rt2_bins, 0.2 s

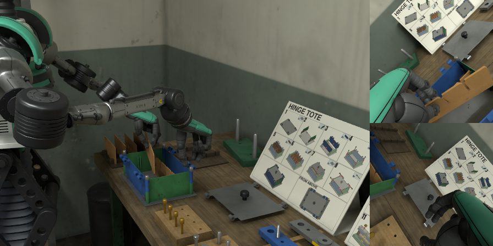R 467 -227 202, 0 0 -100, 80 60 0, 31, tips 15 24 124, 24 70 125, 6 70 125, -10 40 66, -22 39 60. L 393 51 149, 9 0 -100, -100 2 -9, 0, tips 15 -40 124, 23 -53 125, 6 -53 125, -10 -43 56, -22 -42 51. Base. Camera 208 -1320 664, 21 93 -31, 98 -22 0

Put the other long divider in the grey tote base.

0 128 128 128 128 128 128 172 128 128 128 128 128 128 128 128 128 128 128 128 128 128 128 127 128 119 127 130 130 254 128 128 128 128 128 128 128 128 128 128 128 128 128 128 128 128 128 128
